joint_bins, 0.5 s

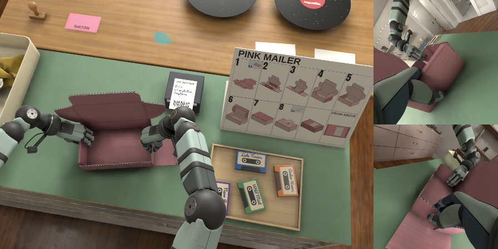R joints 112 21 32 60 4 -64 -88, 578 -157 44, -17 0 -99, 11 99 -2, 0, tips 13 34 104, 18 43 105, 3 45 104, -10 38 102. L joints 98 16 43 47 -7 -64 -92, 603 70 17, -4 -20 -98, 9 97 -21, 7, tips 12 -30 105, 17 -51 105, 3 -48 104, -10 -47 102. Torso joints 618. Base. Camera 224 -263 1100, 38 0 -92, 1 -100 1

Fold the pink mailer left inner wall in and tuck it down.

127 128 128 129 127 130 128 0 128 129 127 128 128 128 129 127 127 128 128 128 129 129 128 130 128 129 128 0 129 125 126 128 129 128 128 128 128 128 128 128 128 128 128 128
